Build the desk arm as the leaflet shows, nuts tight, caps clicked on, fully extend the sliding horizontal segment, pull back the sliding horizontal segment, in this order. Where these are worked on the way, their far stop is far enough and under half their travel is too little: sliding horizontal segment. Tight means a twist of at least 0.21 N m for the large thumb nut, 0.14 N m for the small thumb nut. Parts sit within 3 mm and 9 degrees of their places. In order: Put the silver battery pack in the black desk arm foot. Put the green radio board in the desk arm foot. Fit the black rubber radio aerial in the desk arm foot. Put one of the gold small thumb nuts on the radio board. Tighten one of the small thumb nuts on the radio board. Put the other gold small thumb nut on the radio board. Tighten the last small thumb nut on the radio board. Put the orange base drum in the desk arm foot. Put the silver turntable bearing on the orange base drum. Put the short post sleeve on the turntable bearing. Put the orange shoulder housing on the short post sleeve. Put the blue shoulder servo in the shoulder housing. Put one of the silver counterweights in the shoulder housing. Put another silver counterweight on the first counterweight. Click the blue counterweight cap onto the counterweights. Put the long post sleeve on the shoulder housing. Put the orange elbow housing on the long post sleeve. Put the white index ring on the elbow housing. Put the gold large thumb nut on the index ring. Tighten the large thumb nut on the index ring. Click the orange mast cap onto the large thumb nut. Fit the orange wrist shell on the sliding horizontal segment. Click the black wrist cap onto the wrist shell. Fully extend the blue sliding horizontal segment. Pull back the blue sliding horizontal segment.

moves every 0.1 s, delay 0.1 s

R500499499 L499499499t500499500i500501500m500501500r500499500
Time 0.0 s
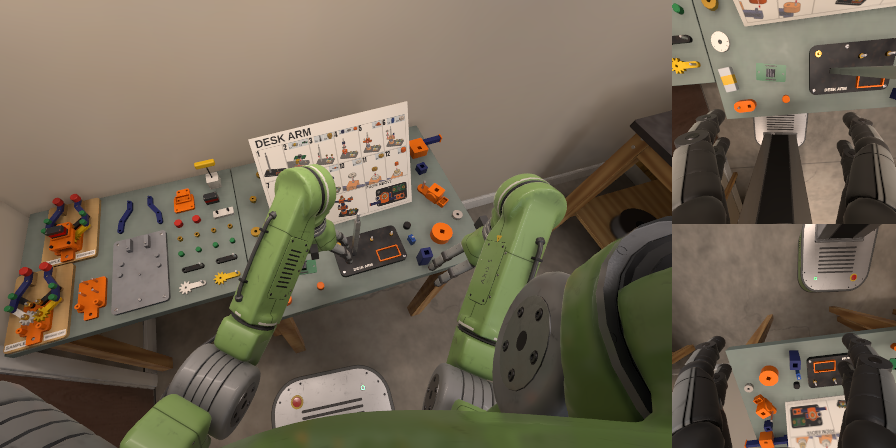C560 R571666318499600501401499483126t518426647i518574647m482574647r482426647e543630251 L488667323501600500598499518126t518574647i518426647m482426647r482574647e457629257

R505498502501501500500t500506500i500494500m500494500r500506500 L495504499500495500500t500494500i500506500m500506500r500494500
R514497506502502500500t500512500i500489500m500489500r500511500 L488511501500487500500t500488500i500512500m500512500r500488500e495504496
R525496511504503500500t500511500i500489500m500489500r500511500e505496513 L481518502500476500500t500489500i500511500m500511500r500489500
R535495516507505501500t500509499i500490499m500490499r500510499e508496517 L476522504500466500500t500491500i500511500m500511500r500489500e496507498
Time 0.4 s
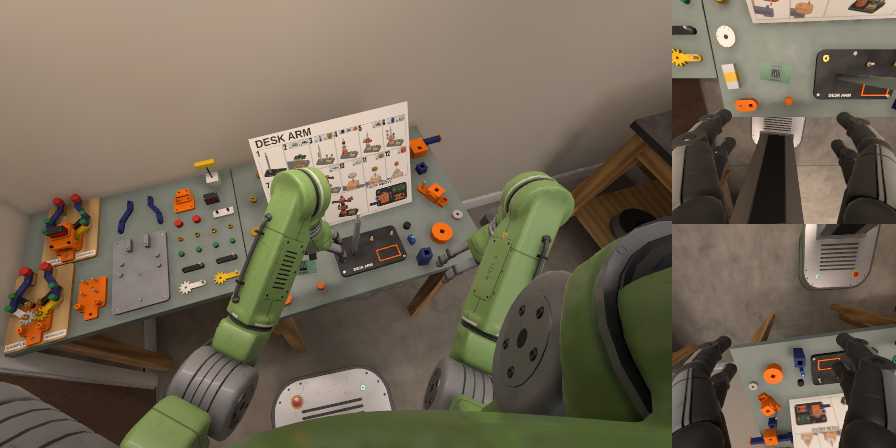C560 R577666321498600504401499485110t518437647i518563647m482563647r482437647e544630254 L484671324501600500594499535109t518563647i518437647m482437647r482563647e456631256

R540494519509506501500t500506500i500489500m500489500r500511500 L475523504501460500500t500494500i500511500m500511500r500489500
R541494519510507500500t500505500i500489500m500489500r500511500 L477523503501458500500t500495500i500511500m500511500r500489500
R536495516508506500500t500505500i500488500m500488500r500512500 L478522503501458501500t500495500i500509500m500509500r500491500
R529496512506504500500t500507500i500489500m500489500r500511500 L478521503500458501500t500493500i500504500m500504500r500496500
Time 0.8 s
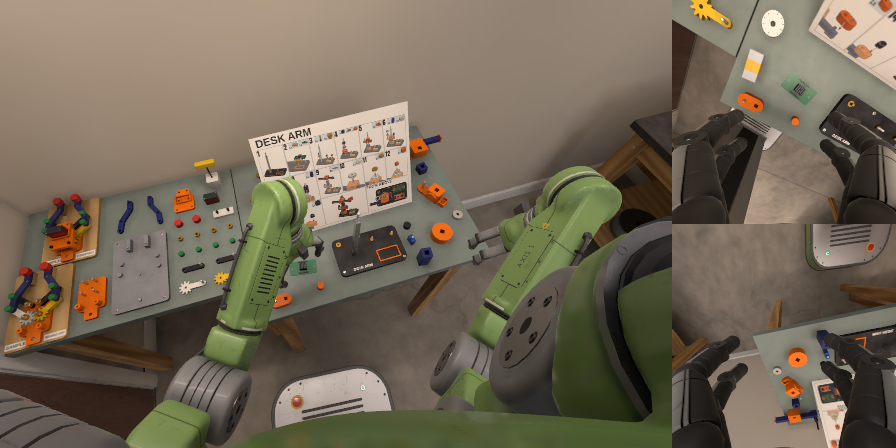C560 R592664329497599516400498494089t518445647i518550647m482550647r482450647e550631263 L475681326501600500559499581089t518555647i518450647m482450647r482550647e453636254

R518497507504502500500t500508500i500489500m500489500r500511500 L478520503500458500500t500492500i500503500m500503500r500497500
R507498502t500508500i500495500m500495500r500505500 L478521503501458500500t500499500i500508500m500508500r500492500
Rt500509500i500495500m500495500r500505500 L478522503501458500500t500488500i500527497m500526497r500473497
Rt500509500 L477524503500458500500t500498500i500499500m500499500r500501500
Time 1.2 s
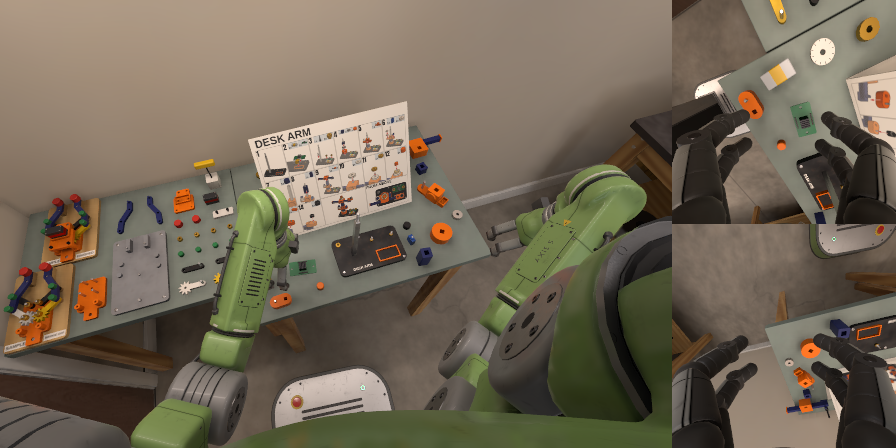C560 R597663331497598519400498496069t518455647i518541647m482541647r482459647e552631265 L466690329500600501503499600070t518547647i518461647m482461647r482539647e451640253

Rt500501500i500492499m500492499r500508499 L477523503500463500500m500492500
Rt500513498i500477495m500477495r500524495 L477521503500471501500
Rt500502500i500498500m500498500r500502500 L484514502501483501500
Rt500501500i500507501m500507501r500492501 L492506500501493501500
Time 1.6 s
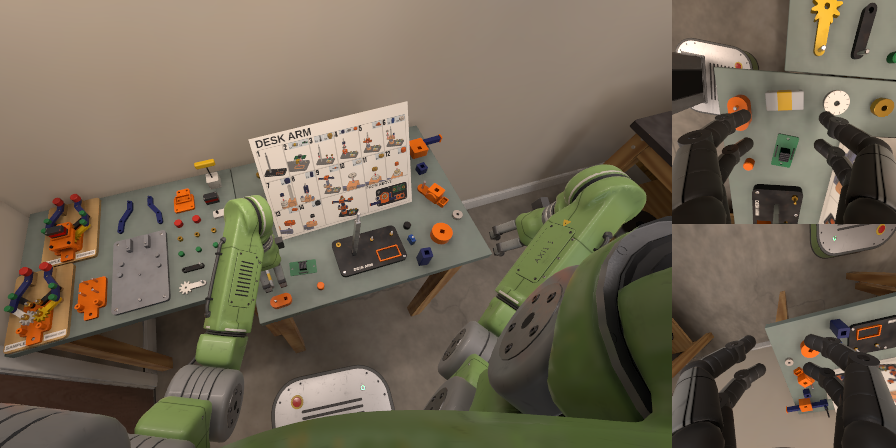C560 R597663331498598519400498496044t518466646i518526645m482526645r482475645e552631265 L457699331500600500462500593077t518547647i518453647m482454647r482547647e450642253

R500499499
L500499498500500500500
Ri500503500m500503500
hold
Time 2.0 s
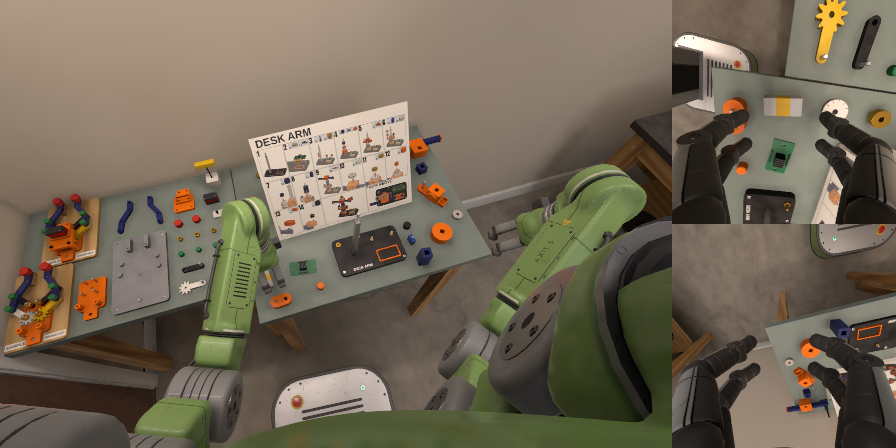C560 R597663331498598519400498496059t518462646i518538646m482538646r482462646e552631265 L457699330500600501461499592078t518547647i518453647m482454647r482547647e450642253

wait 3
R499499498
L499499499
hold
R499499499
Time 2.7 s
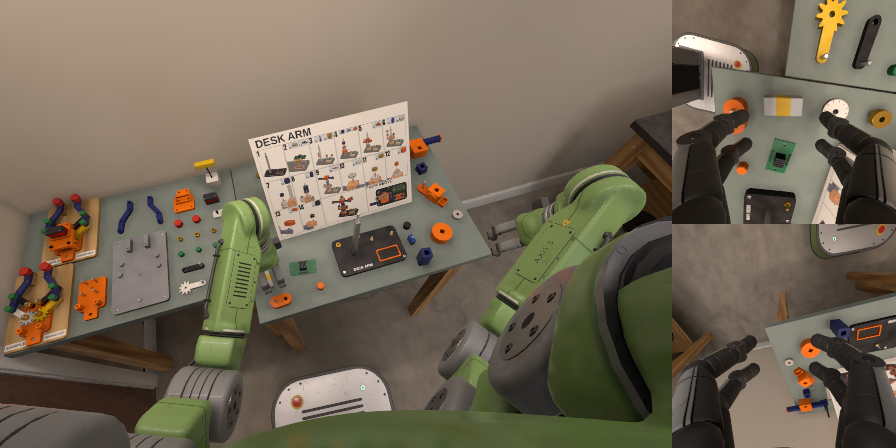C560 R597663331498598519400498496060t518462646i518538646m482538646r482462646e552631265 L456699330500600501461499592078t518547647i518453647m482454647r482547647e450642253

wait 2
L500506498
L500516497501500500500
L500523497
L500523498
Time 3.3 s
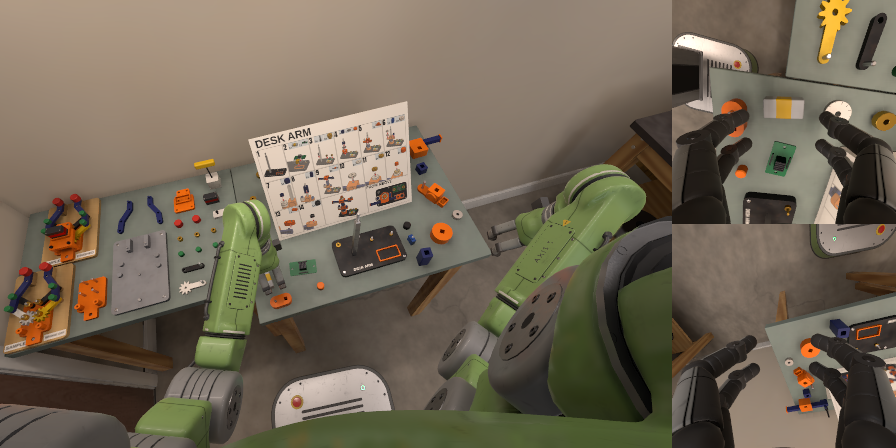C560 R597663331498598519400498496060t518462646i518538646m482538646r482462646e552631265 L457703330499600501461499592078t518547647i518453647m482454647r482547647e449643252

L499516499
L499508498
hold
hold
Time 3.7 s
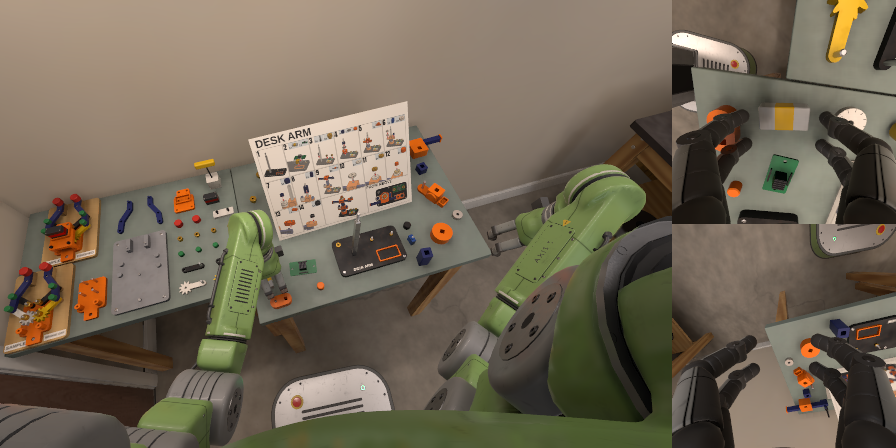C560 R597663331498598519400498496060t518462646i518538646m482538646r482462646e552631265 L457709330500600501461499592078t518547647i518453647m482454647r482547647e449643252

L500499499
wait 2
Lm500501500
Lt500494500i500506500m500506500r500494500
Lt500488500i500511500m500512500r500489500
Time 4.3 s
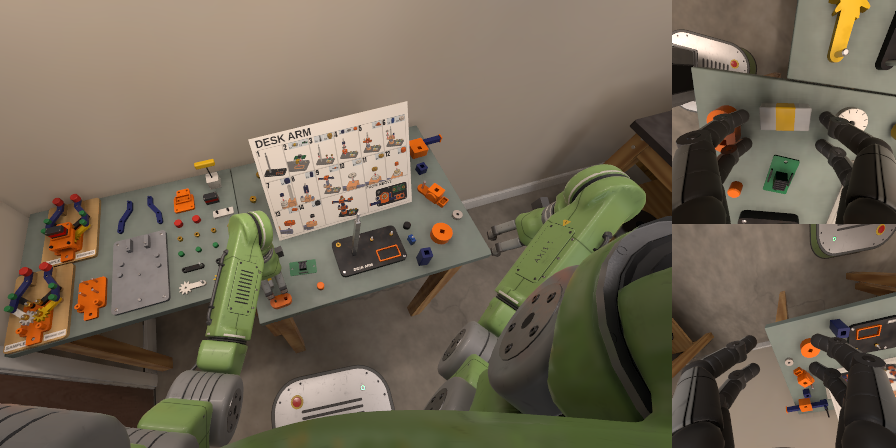C560 R597663331498598519400498496060t518462646i518538646m482538646r482462646e552631265 L457709330500600501461499592076t518546647i518454647m482455647r482546647e449643252

L499500500i500511500m500512500r500488500
Lt500489500i500512500m500511500r500488500
Lt500495499i500508499m500507499r500492499
Lt500484496i500524494m500523494r500477494
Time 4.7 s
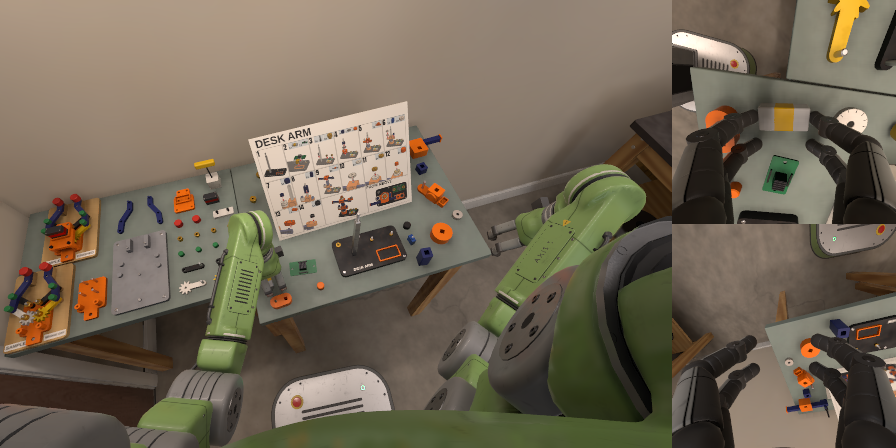C560 R597663331498598519400498496060t518462646i518538646m482538646r482462646e552631265 L456709330500600501461499592053t518534647i518465647m482469646r482532647e449643252

Lt500474491i500537486m500534487r500467487
Li500536487m500528489r500472489
Lt500476493i500533490m500511497r500489497
Lt500482496i500525494m500495504r500505504
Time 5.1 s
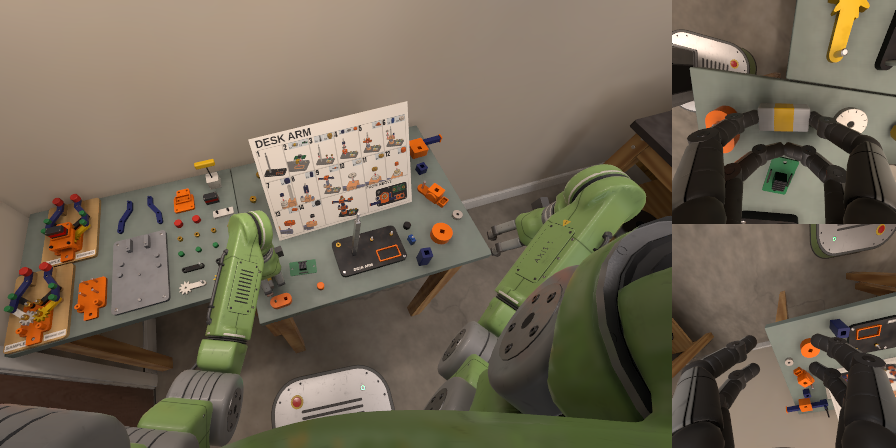C560 R597663331498598519400498496060t518462646i518538646m482538646r482462646e552631265 L456709330500600501461499592050t518532646i518467646m482494638r482507638e449643252

Lt500486497i500520496m500491505r500510505
Lt500489498i500516497m500488504r500512504
Lt500491499i500513498m500489504r500512504
Lt500493499i500510498m500490502r500509502
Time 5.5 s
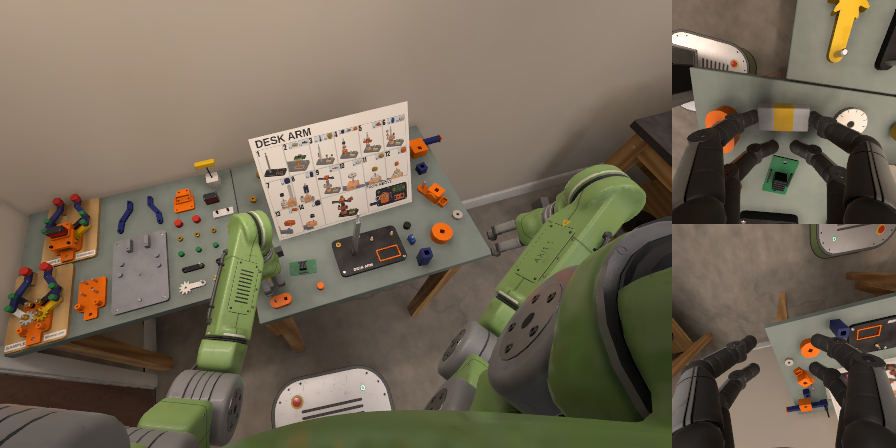C560 R597663331498598519400498496060t518462646i518538646m482538646r482462646e552631265 L456709330500600501461499592051t518533647i518466647m482483644r482518644e449643252

Lt500494499i500508499m500492502r500508502
Li500507499m500494501r500506501
Li500508499m500497501r500503501
Lt500491498i500512498m500502499r500497499
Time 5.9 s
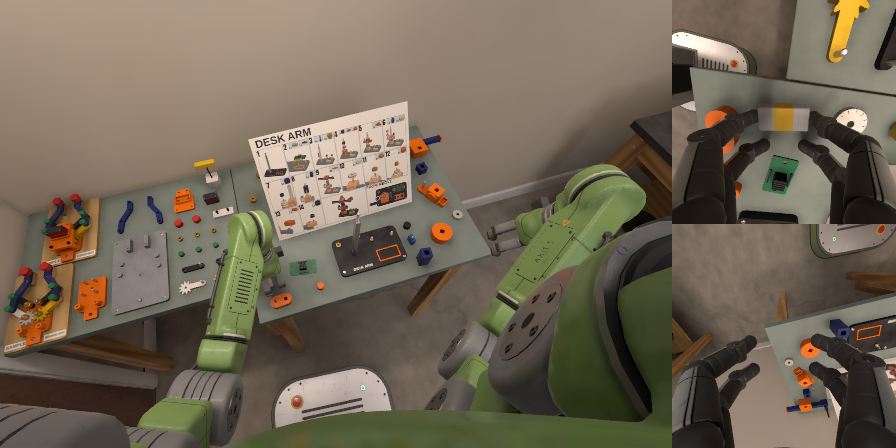C560 R597663331498598519400498496060t518462646i518538646m482538646r482462646e552631265 L456709330500600501461499592052t518533647i518465647m482475646r482526646e449643252

Lt500489498i500516497m500507498r500493498
Li500517497m500507498r500493498
Li500516497r500496499
Lt500491498i500514497m500500501r500501500
Lt500492498i500511498m500496501r500504501
